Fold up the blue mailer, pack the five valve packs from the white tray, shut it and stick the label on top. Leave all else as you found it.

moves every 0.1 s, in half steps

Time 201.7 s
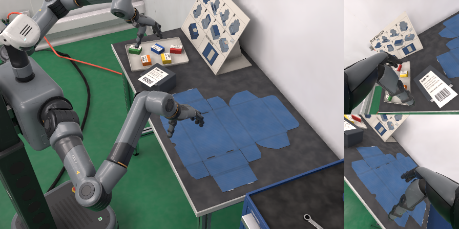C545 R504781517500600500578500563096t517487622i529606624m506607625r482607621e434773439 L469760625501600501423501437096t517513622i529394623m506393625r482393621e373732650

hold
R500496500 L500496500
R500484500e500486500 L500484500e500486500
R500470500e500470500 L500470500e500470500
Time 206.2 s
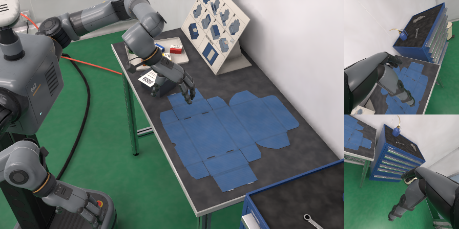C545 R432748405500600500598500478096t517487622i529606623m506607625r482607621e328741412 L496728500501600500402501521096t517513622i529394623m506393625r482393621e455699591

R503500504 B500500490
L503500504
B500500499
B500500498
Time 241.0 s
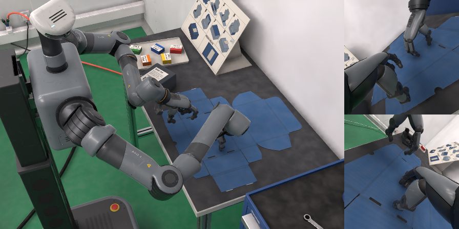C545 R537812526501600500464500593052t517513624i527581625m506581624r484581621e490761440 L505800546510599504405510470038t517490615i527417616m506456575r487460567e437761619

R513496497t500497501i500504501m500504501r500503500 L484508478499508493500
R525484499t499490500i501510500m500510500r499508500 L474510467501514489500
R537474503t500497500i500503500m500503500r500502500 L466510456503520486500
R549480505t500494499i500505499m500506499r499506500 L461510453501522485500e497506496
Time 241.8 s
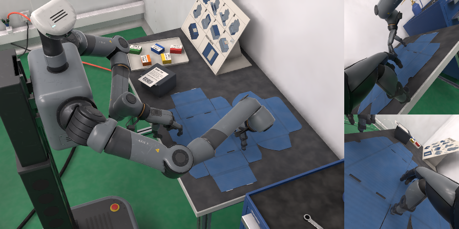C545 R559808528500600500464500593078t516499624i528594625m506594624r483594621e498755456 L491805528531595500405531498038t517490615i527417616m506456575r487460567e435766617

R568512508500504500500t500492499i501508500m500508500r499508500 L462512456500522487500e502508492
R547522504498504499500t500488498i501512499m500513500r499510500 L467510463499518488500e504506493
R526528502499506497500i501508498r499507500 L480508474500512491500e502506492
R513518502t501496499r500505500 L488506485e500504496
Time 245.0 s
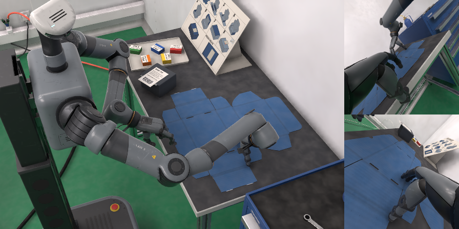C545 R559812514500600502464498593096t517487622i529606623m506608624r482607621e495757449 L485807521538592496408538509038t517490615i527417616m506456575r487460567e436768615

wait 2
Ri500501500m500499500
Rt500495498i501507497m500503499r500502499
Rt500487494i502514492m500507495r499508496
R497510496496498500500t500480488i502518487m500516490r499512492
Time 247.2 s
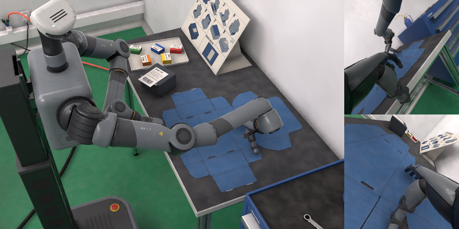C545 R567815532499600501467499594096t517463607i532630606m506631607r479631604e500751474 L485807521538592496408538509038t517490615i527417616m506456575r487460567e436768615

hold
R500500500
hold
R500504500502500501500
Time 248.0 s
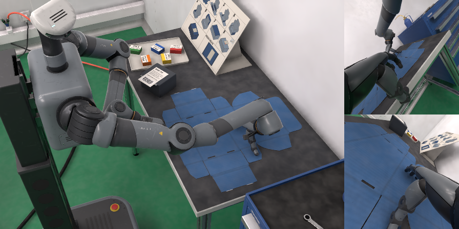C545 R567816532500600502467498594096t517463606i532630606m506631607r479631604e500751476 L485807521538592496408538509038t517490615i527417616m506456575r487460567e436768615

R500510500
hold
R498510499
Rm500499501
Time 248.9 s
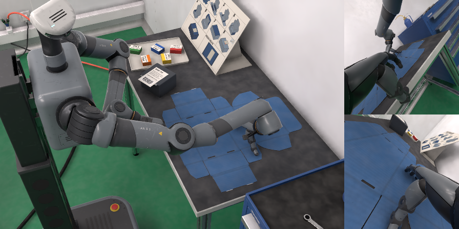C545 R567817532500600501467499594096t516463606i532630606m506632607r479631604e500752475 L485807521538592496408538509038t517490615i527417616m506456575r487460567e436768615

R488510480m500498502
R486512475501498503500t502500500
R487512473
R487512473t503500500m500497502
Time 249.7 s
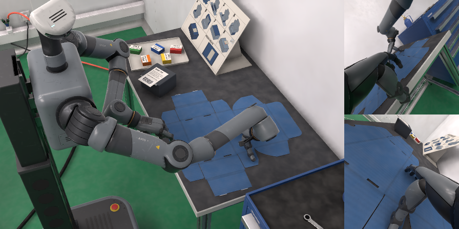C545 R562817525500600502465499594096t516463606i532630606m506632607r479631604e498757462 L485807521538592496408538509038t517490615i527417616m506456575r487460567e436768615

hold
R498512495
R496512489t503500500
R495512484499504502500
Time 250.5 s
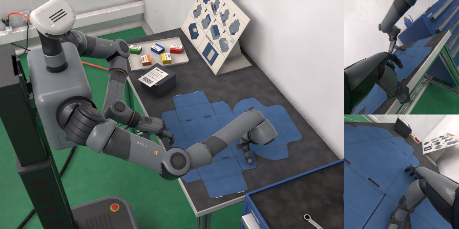C545 R560817521500600502469499595096t517463606i532630606m506631607r479631604e496759455 L485807521538592496408538509038t517490615i527417616m506456575r487460567e436768615

R488514471499506502500
R488514471501506503500
R488512471501506503500
R488512471499508502500
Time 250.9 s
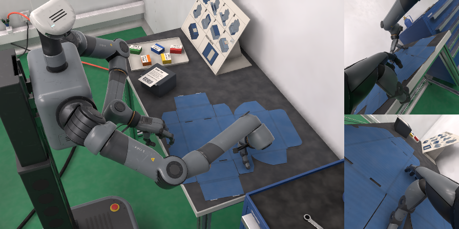C545 R558817516500600501472499596096t517463606i532630606m506631607r479631604e493760448 L485807521538592496408538509038t517490615i527417616m506456575r487460567e436768615

R489514470501508503500m500497502
R489514470501506503500
R488514471499506502500
R488514471501508503500
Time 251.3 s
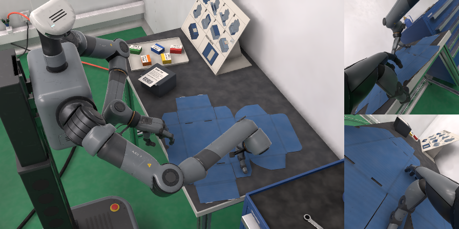C545 R556817511500600501477499597096t517463606i532630606m506631607r479631604e490761441 L485807521538592496408538509038t517490615i527417616m506456575r487460567e436768615

R486512470501508503500m500497503
R486512470t501500501
R489514477501504503500
R492514480499504502500t501500500
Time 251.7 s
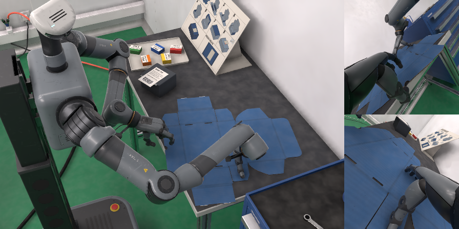C545 R553817506500600502481498598096t517463606i532630606m506631608r479631604e488762436 L485807521538592496408538509038t517490615i527417616m506456575r487460567e436768615

R496514487499504502500
R497514492t502500500
hold
Rm500496502
Rm500495502
R498516495
R498518495
R498520495
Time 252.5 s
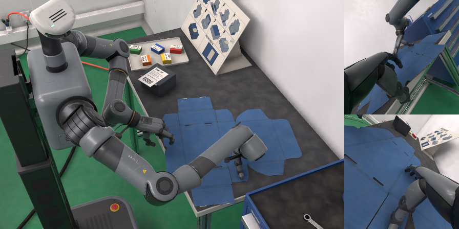C545 R553817506500600501482499598096t517463606i532630606m506632607r479631604e487762435 L485807521538592496408538509038t517490615i527417616m506456575r487460567e436768615

hold
hold
L506500492
R499522493 L511500483
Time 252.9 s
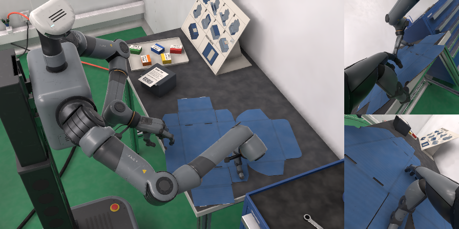C545 R553817506501600501482499598096t517463606i532630606m506632607r479631604e487762435 L486807520538592496408538509038t517490615i527417616m506456575r487460567e436768614

Rt503500501m500494504 L516504472500498500500
L521506463500496500500
L523510463500494500500
L523514464500494500500e519514458
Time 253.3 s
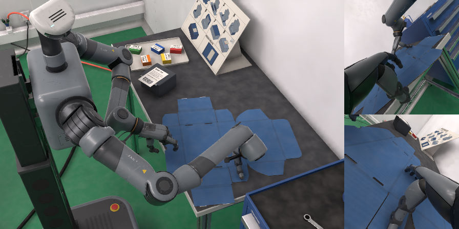C545 R553817506501600501481499598096t517463606i532630606m506632607r479631604e487762435 L489808513538592498408538506038t517490615i527417616m506456575r487460567e439771606

L522518466500494500500e518512460
Rm500493504 L519524467500494500500e513514462
L515530474
L514534482
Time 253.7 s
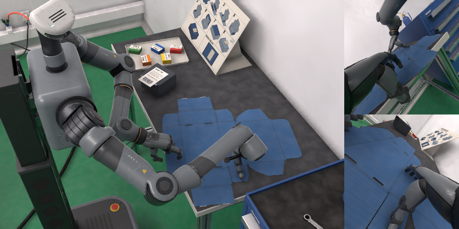C545 R553817506501600501481499598096t517463606i532630606m506632607r479631604e487762435 L493813507539592499408539503038t517490615i527417616m506456575r487460567e442774598

L522526489
L530516490
Rm500493505 L530508498
Rm500492505 L524504501
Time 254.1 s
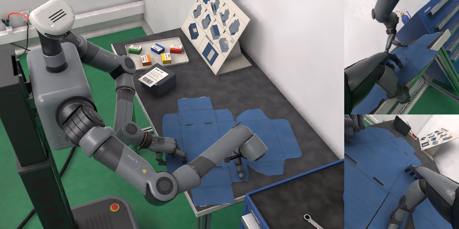C545 R553817506501600501481499598096t517463606i532630606m506632607r479631604e487762435 L498816505539592499408539503038t517490615i527417616m506456575r487460567e443775596

Rt502501501 L517500502
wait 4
L503502499
Rm500491505 L503504499
L504504497
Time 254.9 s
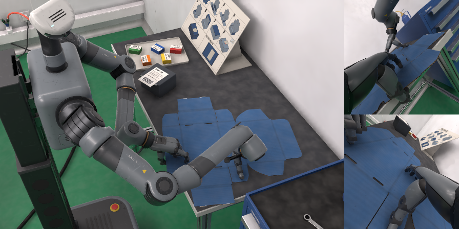C545 R553817506501600502481498598096t517463606i532630606m506632607r479631604e487762435 L499816505539592499408539503038t517490615i527417616m506456575r487460567e443775596

hold
hold
L503502499
Rt501501501
L504496500499500502500
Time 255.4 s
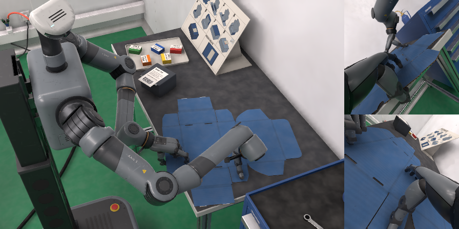C545 R553817506501600502481498598096t517463606i532630606m506632607r479631604e487762435 L499816505539592499408539503038t517490615i527417616m506456575r487460567e443775596

L507490499e508492502
L509484500501500503500e511488501
L512478499501500503500
Rm500490505 L510470498500500504500
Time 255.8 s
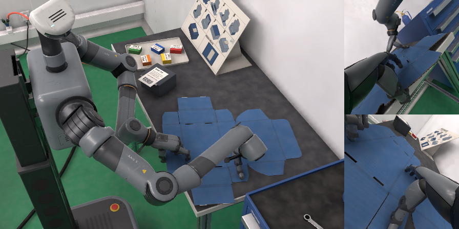C545 R553817506501600502482498598096t517463606i532630606m506632607r479631604e487762435 L500812505537593498407537503038t517491615i527417616m506456575r487460567e445773596

L509462500499500506500t501500500
L509456500501500507500
L512452499501500507500e516482499
L518448500501500507500t500499500e519478498
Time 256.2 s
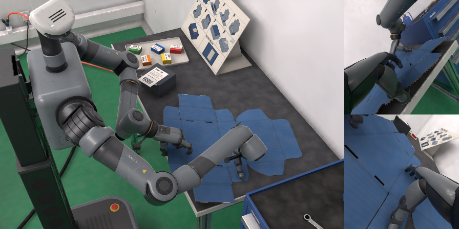C545 R553817506501600502482498598096t517463606i532630606m506632607r479631604e487762435 L501802505533595498406533503038t517491615i527417616m506456575r487460567e447770596

L521446502500500509500e517480497
L525444504502500510500e518480496
L528446503502500510500e519478494
L532448503500500509500e519478494
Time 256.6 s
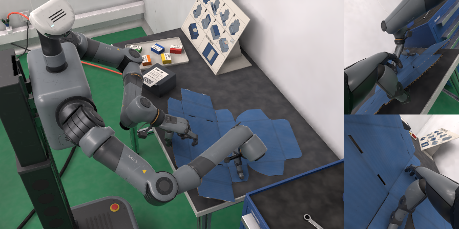C545 R553817506501600502482498598096t517463606i532630606m506632607r479631604e487762435 L506790506526596499404526504038t518491615i527417616m506456575r487460567e451766595

Rm500490505 L534450504500500509500e519478494
L538452504501500507500t499499499e519476489
Rt502502501 L541454503501500507500e520474488
L542458501500500509500
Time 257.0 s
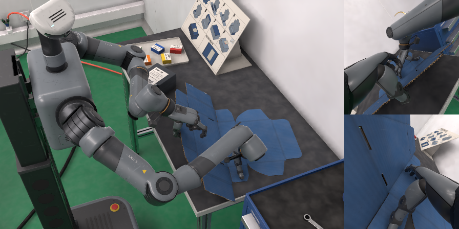C545 R553817506501600502482498598096t517463606i532630606m506631607r479631604e487762435 L514780507521598499402521504038t517490614i527417616m506456575r487460567e455761594

L542464501500500509500
L541470503501500507500
Rm500489506 L537474503500500504500
L533480501500500504500
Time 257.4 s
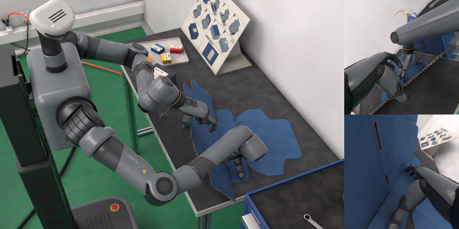C545 R553817506501600502482498598096t517463606i532630606m506631607r479631604e487762435 L521773508516599499401516504038t517490614i527417616m506456575r487460567e458756591

L527486500500500504500
Rt501502502 L516494499
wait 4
Rm500489505 Lt501500500
hold
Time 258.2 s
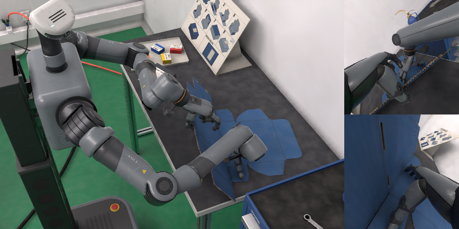C545 R553817506501600502482498598096t517463606i532630606m506631607r479631604e487762435 L523772508515599499401515504038t517491614i527417616m506456575r487460567e459755590

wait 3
L505502498
L507502499t500500501
hold
hold
Lt500498500
L503502499
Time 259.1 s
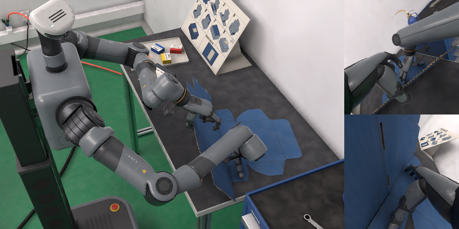C545 R553817506501600502482498598096t517463606i532630606m506631607r479631604e487762435 L523772508515599499401515504039t517492615i527417616m506456575r487460567e459755590

L495508497501500498500
L486514497t500498499
L475522496500500496500
L467530494498500495500
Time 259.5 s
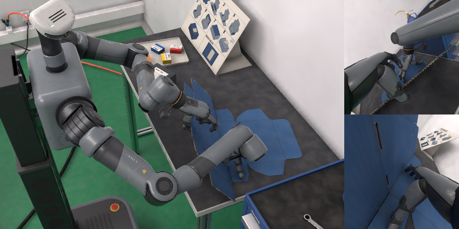C545 R553817506501600502482498598096t517463606i532630606m506631607r479631604e487762435 L520774507517599499402517504037t517490614i527417616m506456575r487460567e458757591

L462536494499500493500e484518514
L460544495501500494500e484518514
Rt501503502 L464548495501500494500
L469550495501500494500
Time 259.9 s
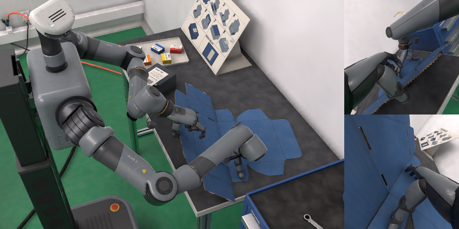C545 R553817506501600502482498598096t517463606i532630606m506631607r479631604e487762435 L511783506523597499403523504037t517490614i527417616m506456575r487460567e454762594

L475544496500500496500
L481538497500500496500t500501500
Rm500489506 L487534498500500496500
L492528498499500497500
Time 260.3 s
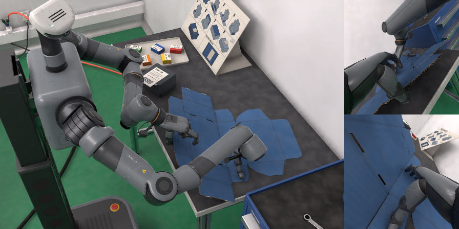C545 R553817506501600502482498598096t517463606i532630606m506631607r479631604e487762435 L506791506527596499404527504037t517490614i527417616m506456575r487460567e451766595

L498516499
hold
hold
L498510499501500498500
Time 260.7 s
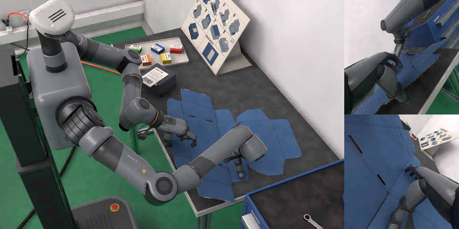C545 R553817506501600502482498598096t517463606i532630606m506631607r479631604e487762435 L505793506528596498404528503038t517491614i527417616m506456575r487460567e450767595

L492520498
L487532498500500496500e494506504
L487538498500500496500
Rm500490506 L492536498500500496500
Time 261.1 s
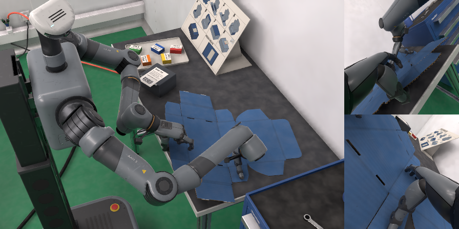C545 R553817506501600502482498598096t517463606i532630606m506631608r479631604e487762435 L502798506531595499405531504038t517491614i527417616m506456575r487460567e448769596

Rt501503503m500490505 L495530497499500497500
L498518499
hold
hold
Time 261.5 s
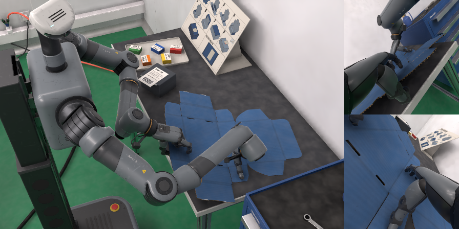C545 R553817506501600502482498598096t517463606i532630606m506631608r479631604e487762435 L501802505532595498405532503038t517491614i527417616m506456575r487460567e447770596

hold
R496514494 L504502506500500500500
R492502494498504504500 L503502515501502498500
R486488493500506504500 L501502525499504497500
R477474493499508502500t502502502m500493503 L496500529500504496500
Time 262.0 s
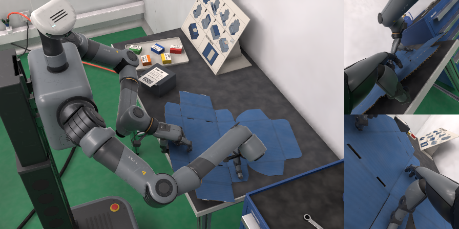C545 R552815505499600502484498599096t517465608i532630606m506624611r479631604e486762433 L501803509533594498406533505038t517491614i527417616m506456575r487460567e445770600

R465470494500508500500t501500500m500502500 L494500535500504496500e487488538
R458472490500506500500t500498498m500508496 L493502537500504496500e485486542
R455480491499504502500t499498498m500509496 L494502535500504496500e480488539
R456486493499504502500t499498498 L494502533499504497500e478488538
